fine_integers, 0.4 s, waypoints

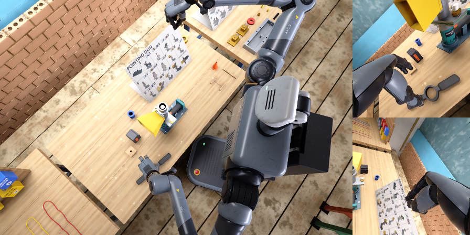R 468 -371 526, -1 0 -100, 94 35 -1, 0, tips 13 39 122, 24 48 124, 6 44 69, -13 41 61. L 428 206 162, 0 -1 -100, -85 53 0, 78, tips 17 0 124, 28 -94 124, 6 -94 124, -13 -40 66. Base. Camera 279 252 1302, 8 -28 -96, -96 -28 0
46776,-37140,52631,-17948,-25752,93,0,1340,3880,12200,2352,4756,12387,560,4362,6904,-1331,4125,6144,42786,20588,16155,15276,-27380,69,7802,1716,46,12360,2789,-9390,12445,560,-9421,12434,-1311,-4023,6640,0,0,0

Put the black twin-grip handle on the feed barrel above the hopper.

46819,-37161,52598,-17948,-25750,101,60,1540,4180,12200,2353,5067,12391,560,4363,6983,-1329,4127,6135,42509,20680,1798,15147,-27453,-86,7770,1720,46,12363,2817,-9453,12437,560,-9406,12432,-1328,-4021,6649,8,1,5
